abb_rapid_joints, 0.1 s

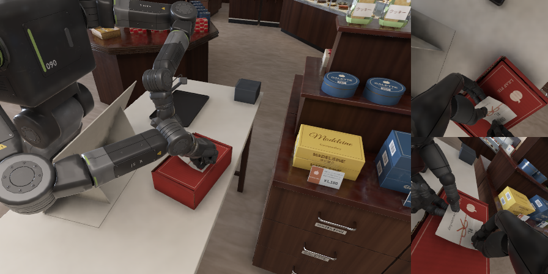R joints 56 27 -74 85 69 -48 -7, 485 -6 895, -3 7 -100, 50 87 4, 0, tips 15 43 124, 23 49 125, 6 48 124, -10 41 60, -22 40 55. L joints 83 29 -111 115 -121 63 73, 410 53 922, 72 -33 -61, 58 -21 79, 12, tips 15 -34 125, 24 -61 126, 7 -61 125, -10 -40 66, -21 -39 59. Torso joints 390. Base. Camera 667 -560 1470, -22 75 -62, 96 29 1
T_ROB_R: MoveAbsJ [56.2,26.6,-73.7,85.2,68.7,-48.4,-7.5], vmax, fine, tool0;
T_ROB_R: g_MoveTo 0.0;
T_ROB_R: Set_thumb [15.1,42.9,123.9];
T_ROB_R: Set_index [23.5,48.6,125.1];
T_ROB_R: Set_middle [6.1,48.4,124.3];
T_ROB_R: Set_ring [-9.8,41.1,60.2];
T_ROB_R: Set_little [-21.6,40.0,54.7];
T_ROB_L: MoveAbsJ [83.2,29.2,-111.1,115.0,-121.4,63.3,73.0], vmax, fine, tool0;
T_ROB_L: g_MoveTo 12.0;
T_ROB_L: Set_thumb [14.6,-33.6,124.9];
T_ROB_L: Set_index [24.0,-60.6,125.6];
T_ROB_L: Set_middle [6.6,-60.6,125.4];
T_ROB_L: Set_ring [-9.7,-40.2,66.1];
T_ROB_L: Set_little [-21.2,-39.3,59.2];
Set_torso [390.4];
Set_base [0.0,0.0,0.0];

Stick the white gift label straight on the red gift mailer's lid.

T_ROB_R: MoveAbsJ [55.6,26.0,-73.9,83.8,68.7,-47.7,-8.4], vmax, fine, tool0;
T_ROB_R: Set_thumb [16.0,51.3,120.8];
T_ROB_R: Set_index [22.3,45.4,123.0];
T_ROB_R: Set_middle [5.3,45.4,122.5];
T_ROB_R: Set_ring [-9.9,41.6,59.4];
T_ROB_R: Set_little [-20.7,40.6,54.0];
T_ROB_L: MoveAbsJ [83.2,29.1,-111.1,114.7,-121.2,63.1,72.8], vmax, fine, tool0;
T_ROB_L: g_MoveTo 11.8;
T_ROB_L: Set_thumb [14.5,-33.5,124.9];
T_ROB_L: Set_index [24.1,-60.7,125.7];
T_ROB_L: Set_middle [6.8,-60.6,125.3];
T_ROB_L: Set_ring [-9.7,-40.3,66.2];
T_ROB_L: Set_little [-21.1,-39.3,59.2];
